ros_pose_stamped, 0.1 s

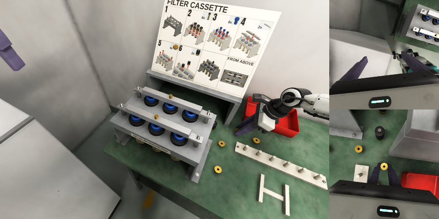R 535 -313 20, 13 29 -95, 91 -41 0, 27. L 400 389 427, 0 0 -100, 0 -100 0, 128. Base. Head 3 49. Camera 148 4 594, 65 4 -76, 5 -100 0
right_pose: {position: {x: 0.5354, y: -0.3127, z: 0.0197}, orientation: {x: -0.829, y: -0.535, z: -0.135, w: 0.088}}
right_gripper: {position: 0.0265}
left_pose: {position: {x: 0.3997, y: 0.3892, z: 0.4273}, orientation: {x: 1.000, y: 0.000, z: 0.000, w: 0.000}}
left_gripper: {position: 0.1280}
base: {forward: 0.0000, left: 0.0000, turn_left: 0.000}
head: {pan: 0.054, tilt: 0.860}

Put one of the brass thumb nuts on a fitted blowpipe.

right_pose: {position: {x: 0.5354, y: -0.3127, z: 0.0357}, orientation: {x: -0.829, y: -0.535, z: -0.135, w: 0.088}}
right_gripper: {position: 0.0001}
head: {pan: 0.057, tilt: 0.861}
